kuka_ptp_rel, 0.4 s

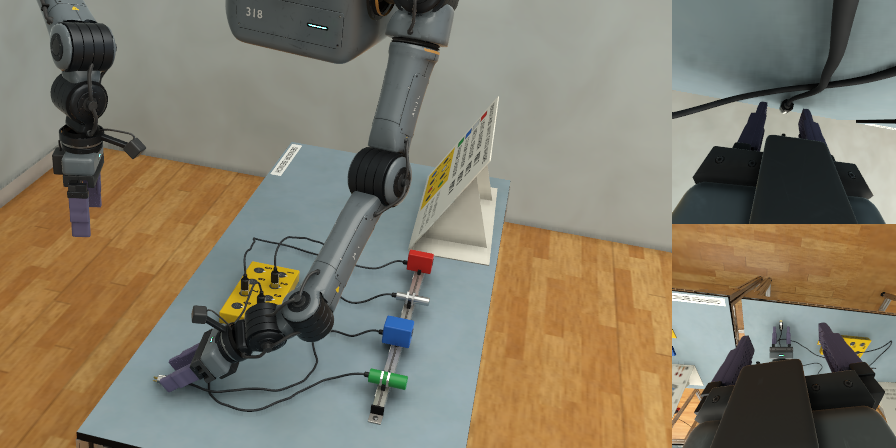R joints 98 23 -113 87 -70 8 -144, 531 -133 325, 0 1 -100, -88 -47 -1, 94. L joints 22 3 -14 37 -51 -14 155, 495 14 26, 24 -75 -62, 95 30 0, 47. Torso joints 676. Base. Camera 1582 741 1069, -81 -33 -48, -42 91 8

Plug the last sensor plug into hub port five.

L: PTP_REL {A1 0.94, A2 -0.38, A3 -0.31, A4 -2.42, A5 0.52, A6 0.99, A7 -1.05}
L: GRIP(33.1)
